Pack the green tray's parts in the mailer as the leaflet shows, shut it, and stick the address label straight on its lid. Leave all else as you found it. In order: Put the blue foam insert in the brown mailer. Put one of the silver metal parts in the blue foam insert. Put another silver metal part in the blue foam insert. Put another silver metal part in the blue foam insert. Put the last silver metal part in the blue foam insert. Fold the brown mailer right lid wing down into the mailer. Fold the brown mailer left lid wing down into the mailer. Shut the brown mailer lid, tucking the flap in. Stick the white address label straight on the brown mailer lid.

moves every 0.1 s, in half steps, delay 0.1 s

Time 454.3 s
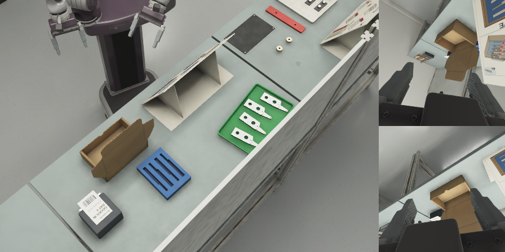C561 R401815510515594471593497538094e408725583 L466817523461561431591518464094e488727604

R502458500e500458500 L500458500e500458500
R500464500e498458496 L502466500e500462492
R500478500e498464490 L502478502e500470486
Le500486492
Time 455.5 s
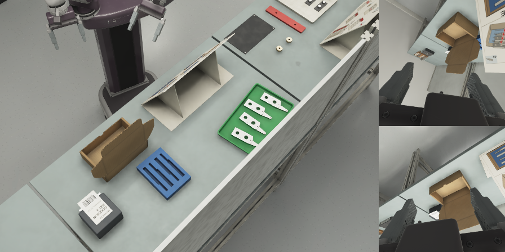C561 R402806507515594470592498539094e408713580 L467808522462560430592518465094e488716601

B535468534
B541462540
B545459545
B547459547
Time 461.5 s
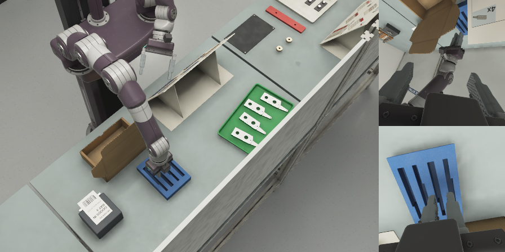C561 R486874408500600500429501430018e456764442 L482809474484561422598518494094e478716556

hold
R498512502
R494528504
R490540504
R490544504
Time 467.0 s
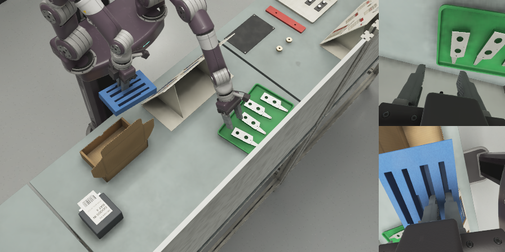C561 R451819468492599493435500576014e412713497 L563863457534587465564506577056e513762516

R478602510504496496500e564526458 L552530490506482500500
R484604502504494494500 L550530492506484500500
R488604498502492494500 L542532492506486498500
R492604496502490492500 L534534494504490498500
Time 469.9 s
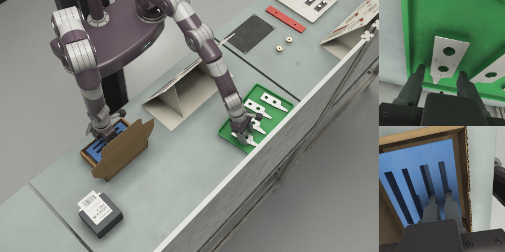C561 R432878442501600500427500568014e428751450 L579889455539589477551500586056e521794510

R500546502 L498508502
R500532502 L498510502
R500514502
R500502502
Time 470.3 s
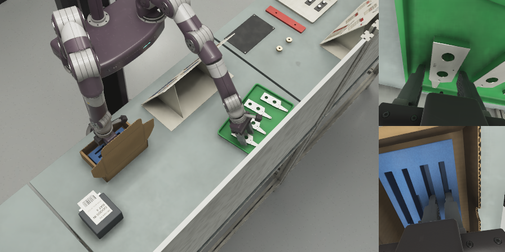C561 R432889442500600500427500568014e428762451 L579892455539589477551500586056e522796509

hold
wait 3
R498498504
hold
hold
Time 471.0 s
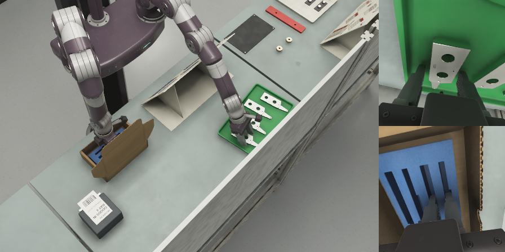C561 R432889442501600500427501568014e428762451 L579892455539589477551500586056e522796509

R500498502500500500510 L498498502500500500474
R500498502500500500505
hold
hold
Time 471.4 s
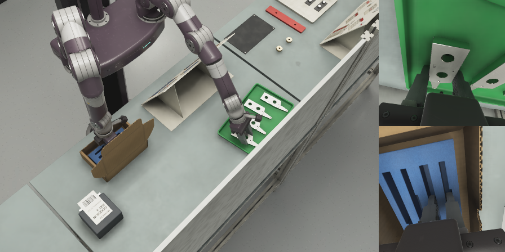C561 R432889442501600500427501568017e428762451 L579892455539589477551500586041e522796509

R500496502 L500496502
R500482502 L500482502
R498466502 L498464502500500502500e496478504
R498448504498498498500 L486448502500492506500
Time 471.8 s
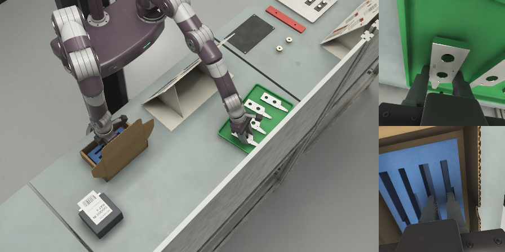C561 R433886442501600500427501568019e428761451 L579890455539589477551500586041e522795510

R502432502496496496500 L476440500498484510500
R510422498490490490500 L464450500498476516500
R518416494482486484500 L458460498498470522500
R520416492480482480500 L454468498498468524500
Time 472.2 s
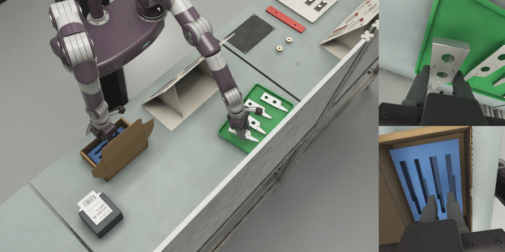C561 R434871442506600494424509564019e426747455 L573879454533592481538506592041e519785510

R522416492480480480500 L452468498498468524500
R524418492478480480500e470442554 L452466496498468522500e496488496
R524418492478480478500 L452466496498468522500
R526416492478478478500 L452466498498468522500
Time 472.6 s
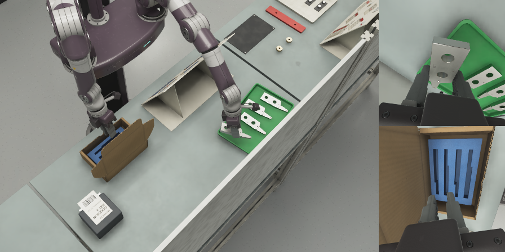C561 R439853439523595480418530549019e420733467 L563872453521597485514512598041e517779509

R528416490478478478500 L454466496498468524500
R532418490478478480500 L454468494496468524500
R538420490478478480500e480472556 L452466494496468524500e494468498
R548422488476478482500e486480556 L452466496498468524500e498482498
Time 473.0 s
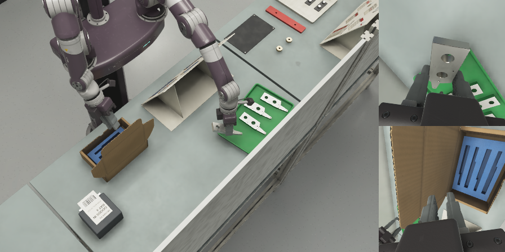C561 R445835437541586470418549529019e414722478 L553866451508599486488515598041e515774509

R556424488476478484500 L452464496498468522500
R568430484474478486500 L452466496498468522500e494470500
R580440483474478490500 L452466494498468524500
R592452481474478494500 L454466494496468524500
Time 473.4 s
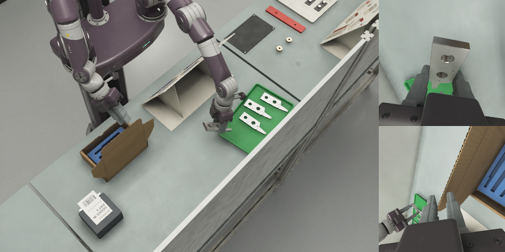C561 R459820434555575463421561506019e412719489 L543858450496599485462513592041e513768509

R598462479472478496500 L454464494496468524500e496468502
R600474481472480498500 L452464494498468524500
R596482485474480500500 L452466494498468524500
R580484491474476498500 L454464492498468524500
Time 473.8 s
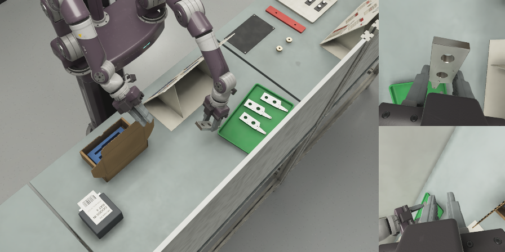C561 R480814429562566458423561482019e415722490 L533851448483596479440507580041e511761510

R560488498472474496500 L452464494498468524500
R542490504474474494500 L452462494496468522500
R528492510476472492500 L454464494496468522500
R514496512478470490500 L454464492498468524500
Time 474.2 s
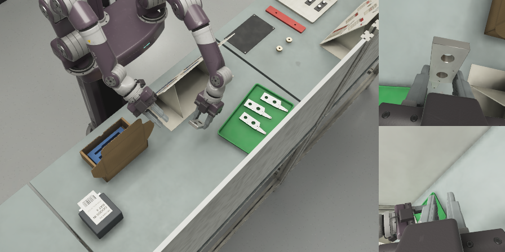C561 R492812429572557459430557456019e419727487 L524844446474592472422497563041e508755512

R506498514478470490500 L454464492498468524500
R498498518480472490500 L454464492496468524500
R492498520480472490500 L454464492496468524500
R488498522480470490500 L456462492498470522500
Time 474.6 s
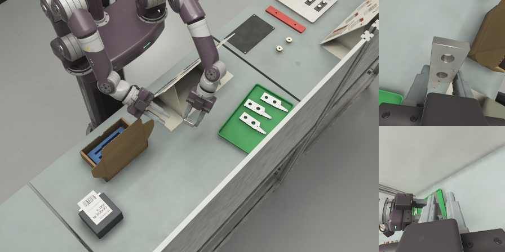C561 R493812432583545468446553434019e420729483 L514837443466586462411484543041e505749515

R492500522482470490500 L456462492498470522500
R510506516484476492500 L456464492496468524500
R524512510488482494500 L460466494496470522500
R520508506494488496500 L476478498498482514500
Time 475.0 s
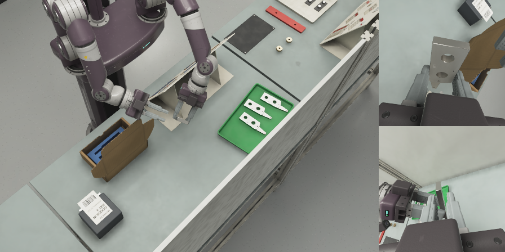C561 R493813435591536480464546419019e420733478 L505829441463579452407470522041e500744519

R506502504498496498500
hold
hold
hold
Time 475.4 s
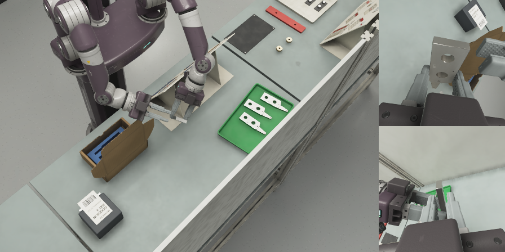C561 R495814436592534483468545417019e422735476 L503828441462577449408466517041e499743520

hold
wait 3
R508502504500500500505
R516506504502500500500
R524510504504500502500e524500482 Le500502500
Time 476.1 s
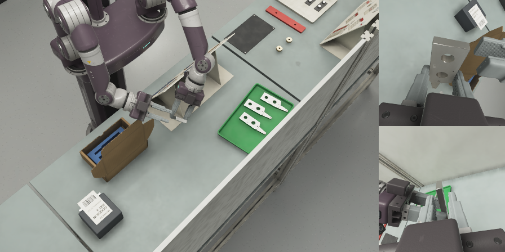C561 R496814436592534483468546417024e423735476 L503828441462577449408466517041e499743520

R530512504e530498476 Le500504500
R530512502
R526510500
R514504500 L498496504
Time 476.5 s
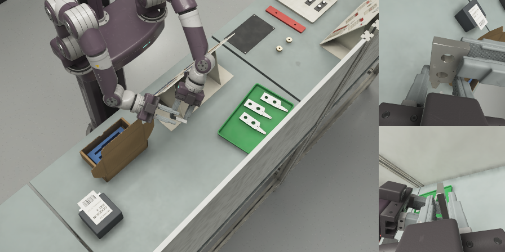C561 R503817436592536484467547418024e428735472 L503828441462577450408466517041e499743520

R504500502
hold
hold
R498498502500500500476
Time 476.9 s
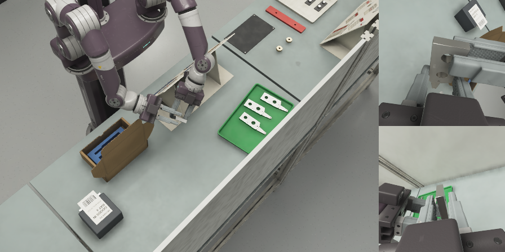C561 R504817435592535484467547418024e429736471 L503827441462577450408466517041e498743521

hold
hold
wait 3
L500498502500500500515
hold
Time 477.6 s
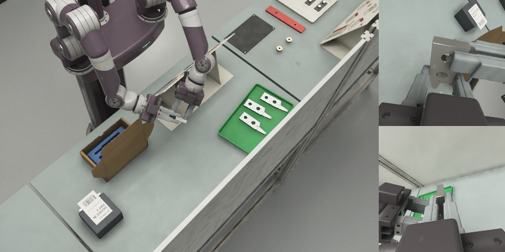C561 R504817435592535484467547418011e429736471 L503828441462578450408466517041e498743521

hold
hold
R498500500 L500494506
R494506496 L504486510
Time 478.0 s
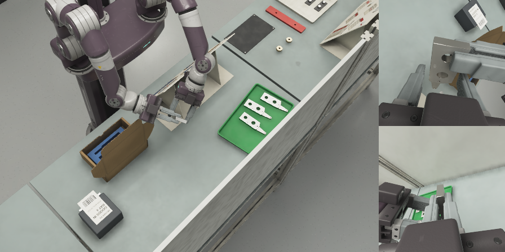C561 R504818435592536484467547418011e429736471 L503827441462578450408466517056e499743520

R480510510500494504500 L514480516500498500500
R460510536500484512500 L524478524500496498500
R446510556496476520500 L536490526502490496500
R442510562494472522500 L546512526504484496500
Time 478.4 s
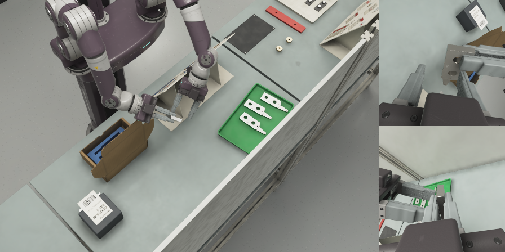C561 R498820439591541490471545415011e427736471 L507824444464578449407467515056e499740524

R446516558494472522500 L556528522506482494500
R452524550492472522500 L560536518506480494500
R456530540490470522500 L558536518506478494500
R456534536488470522500 L558536520506478492500
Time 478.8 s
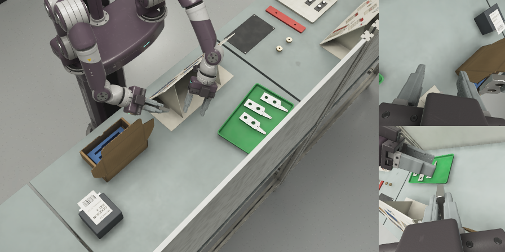C561 R486824451583555506483535408011e422731474 L519830449474581448405469500056e502741525

R456538532488470522500 L556534520506478492500
R456540530488472522500 L556534522504478492500
R456540526486472522500 L558536522504478494500
R458538522486472520500 L558536520506478494500
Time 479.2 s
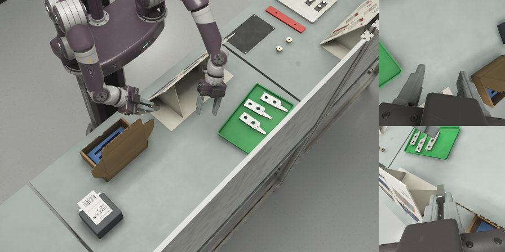C561 R477833457571568516499525403011e422730473 L532838453486584448405474484056e506744525

R458538520486470520500 L558534520506480492500
R458540516486472522500 L558534520506480492500
R456540512484472522500 L558534520506478492500
R456538510484472522500 L558534522504478492500
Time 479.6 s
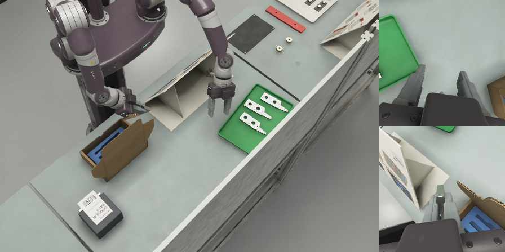C561 R468841460556580522517515403011e422731471 L545846457498587451408479468056e511748524

R458536506484472522500 L556534522504478492500
R458536502484472522500 L558534522506478492500
R456536500482474520500 L558534520506478492500
R456534496482474520500 L558534520506478492500
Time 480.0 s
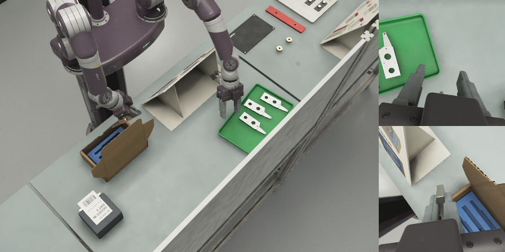C561 R459850460539590522535507407011e424732468 L557854462510589455413485453056e516753524

R458534494482474522500 L556534522506478494500
R458534492482474522500 L556534522504478494500
R458532490482472522500 L558534522504478492500
R456532490482472522500 L558534522506478492500
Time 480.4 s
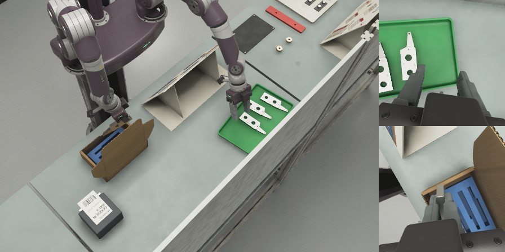C561 R450857458522596515552502415011e427734466 L570862466520590461421491439056e522759522

R458532488480474520500 L556534522506478492500
R458532488480474520500 L556534522504480492500
R462536490484476518500 L550534520504482492500
R472546494488482514500 L542538518504484494500
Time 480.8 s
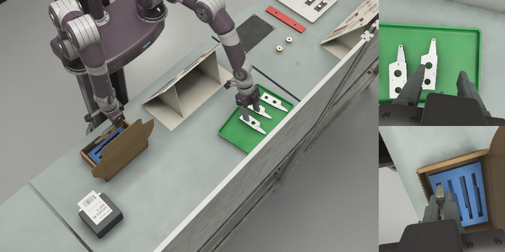C561 R441865455506600505568500427011e430738463 L582870471529590468431497427056e529765520

R482552498492490510500 L528542512502488496500
R492550500 L514544508
R496536502 L504534504500498498500
hold
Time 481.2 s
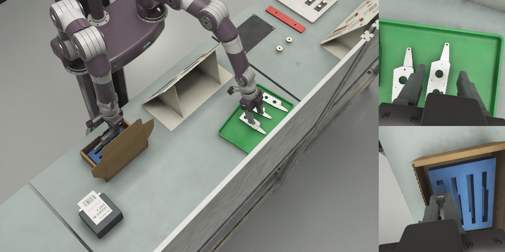C561 R438876454500600501573501431011e433748461 L588880473533590472437499423056e533773518

L498502502
R498498502 L498498502
hold
R498502500 L500502500
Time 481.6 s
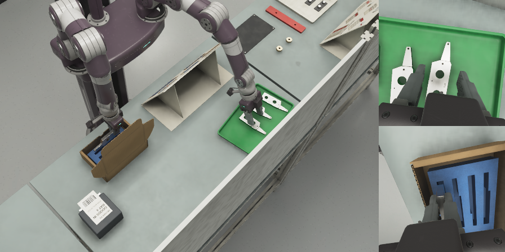C561 R438877454500600500573500431011e433750462 L588881473534590472437500423056e533775518

R498504502 L500510500
R498508504 L500518500
R500510502 L502526500
R500512502 L502526500500500498500
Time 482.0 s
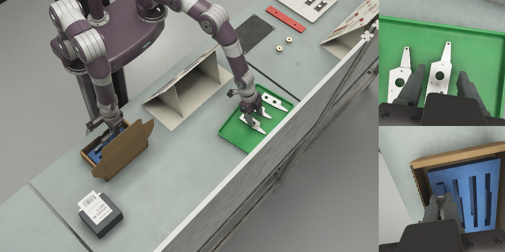C561 R438878454500600501573500431011e433751462 L588884473534590472437500423056e534777517

R498514502 L500522500
R498516502 L500516500
R498516502 L498514502
R498518502 L498514502
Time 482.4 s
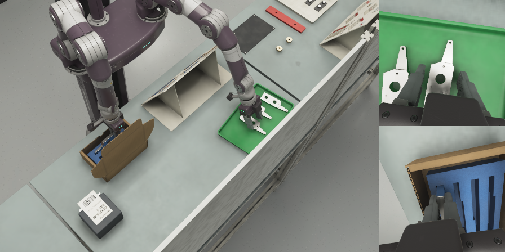C561 R438882455500600501573501431011e433755461 L588889473534590472437500423056e534783517

R498520502 L498516502
R498516502 L500510502
L500502502
hold
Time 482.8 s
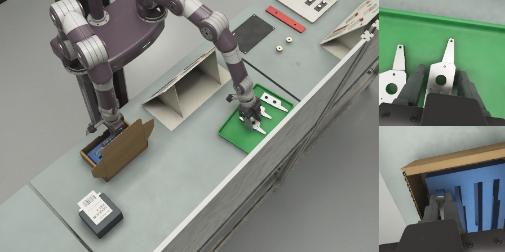C561 R438886455500600500573500431011e433759462 L588892473534590472437500423056e535785517

hold
R500500502500500500510 L498500500500500500474
hold
hold
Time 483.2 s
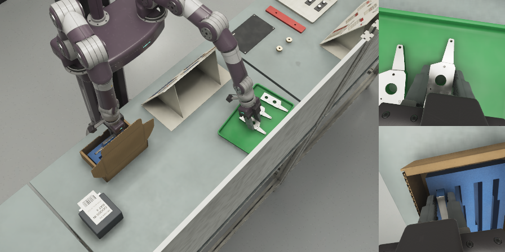C561 R438886455500600500573501431021e433759462 L588892473534590472437500423041e535786517

hold
R498490500 L500490502
R498478500 L500476502
R500462502 L494456500500494502500
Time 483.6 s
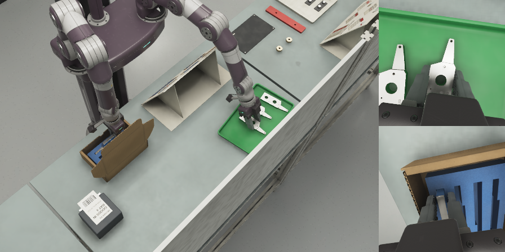C561 R438885454500600500573500431021e433759462 L588891473534590472437500423041e534785517

R500450502500500498500 L480442498500488508500
R506442504502504494500 L468444494500480514500
R520440506506512490500 L458456490500474518500
R532442506510518486500 L452466486500470522500
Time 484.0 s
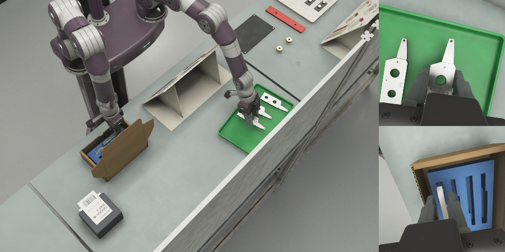C561 R440873455503600501571499430021e432749463 L584880472531592476446496416041e532775516

R538448506514520482500 L450470486500468522500
R540452508514522480500 L450470486498468522500
R538452508514524480500 L450468486498468522500
R540450508512522478500 L448468486500468522500
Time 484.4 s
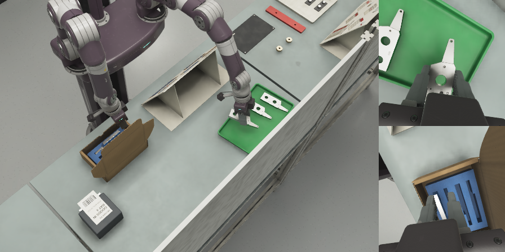C561 R448862456516598508559497419021e429739466 L574874468521596481469488406041e528769514

R540450506512522478500e478478526 L450466486500468522500
R540450506514522480500 L450468486498468522500
R540450506514522480500 L450468486498468522500
R540450504514522480500 L448468484498468524500
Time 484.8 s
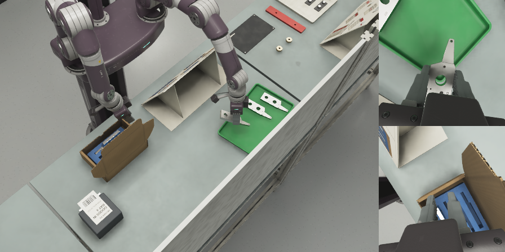C561 R457852457532594513544498410021e425734471 L563867465510598483494484401041e524764512

R540450502514522478500e492480508 L448468484498468524500e494492498
R540450502512522478500 L450466484498468522500
R540452500512522480500 L450466484500468522500
R540452498512522480500 L448466486500468522500
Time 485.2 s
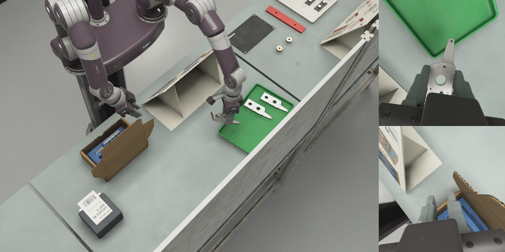C561 R466841457548587515528501404021e422729474 L552861461498599483521484404041e520759512

R538452496512522478500 L450466484498468522500
R538454492512522478500 L450468484498468524500
R538456488512522480500 L450466482498468524500
R538458482512520480500 L450466484498468522500
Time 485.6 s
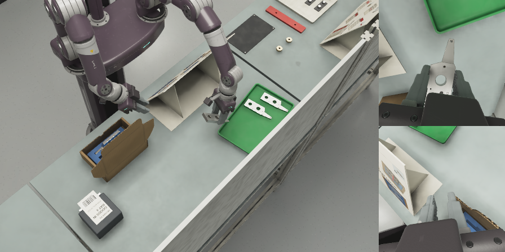C561 R474832456562577513512507401021e420727478 L542854457486597480546489412041e517755512

R536460478512520478500 L450466484498468522500
R534464474512522478500 L450466482498468522500
R530468470512522480500e510494476 L448466482498468522500e492494502
R526470470512522480500 L450466484498468524500
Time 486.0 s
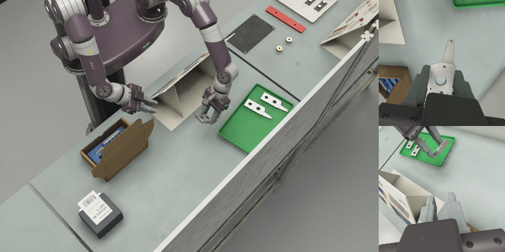C561 R483824451574566509498516401021e420726477 L531847453476594474567497425041e514751512

R522476472510522480500 L452466484498468522500
R518478478510522480500 L450466484498468522500
R516478482512522480500 L450464482498468522500
R512480484512522480500 L452464482498468522500
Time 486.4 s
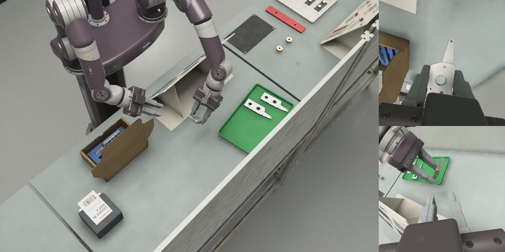C561 R488818444584555501484526405021e422726474 L521841449468589467582508444041e510747514

R510482486512522480500 L452464482498468522500
R508482486510522480500 L454466484498470522500
R506484488510522480500 L454466484498470522500
R514488488510520482500 L454466484498468522500
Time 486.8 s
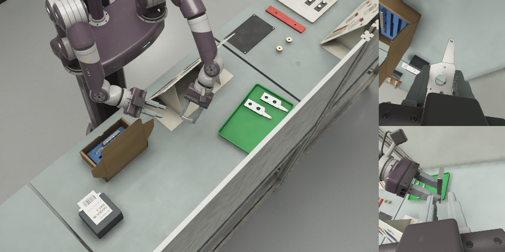C561 R490815441590542491473537411021e422728473 L511834444464583457591522464041e505742516

R526494488508518486500 L454464484498468522500
R526498492506512490500 L466472488498476518500
R514500498 L484486494
R504498500500502498500
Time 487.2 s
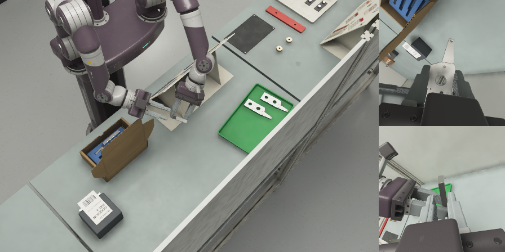C561 R495814438592535483468545417021e425731472 L503828441462577449592534483041e500738518

R500498502
R498498504 L500498504500500500500
hold
hold
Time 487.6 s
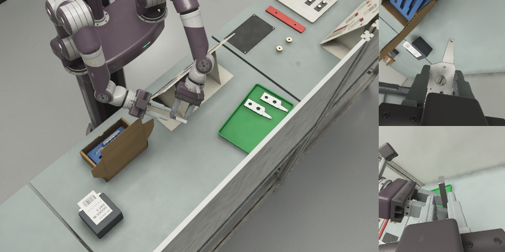C561 R495814438592534483467545417021e426731472 L503828441462577449592535483041e500738517

R506502500
R516504496502500500500
R524506492
R526508492
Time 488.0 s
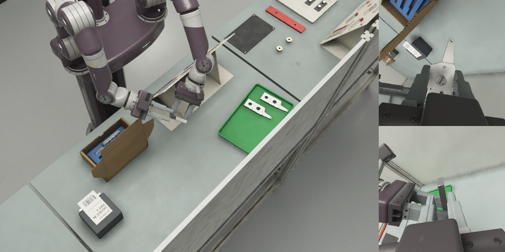C561 R497815437592535483467546418021e427732471 L503828441462577449592534483041e500738517

R526508496
R524506498500500500500
R514504500
hold
